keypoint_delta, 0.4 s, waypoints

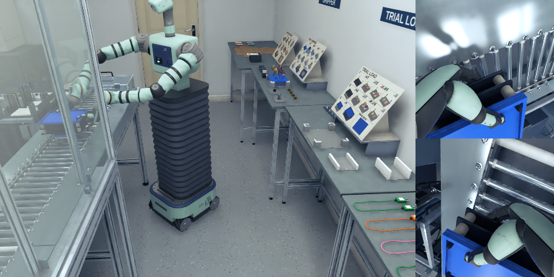R -871 724 1676, -43 2 -90, 1 100 2, 59, tips 13 8 105, 18 79 105, 3 79 105. L -715 721 1578, -82 2 -57, -2 -100 -1, 60, tips 13 -7 105, 18 -81 105, 3 -80 105. Base. Camera 877, -1 47 88, 100 3 0

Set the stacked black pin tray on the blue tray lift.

R498513498499512502498483501t502527496i499473499m500483498 L498513498500514501498483501t503475498i499529499m500515498 B500500500
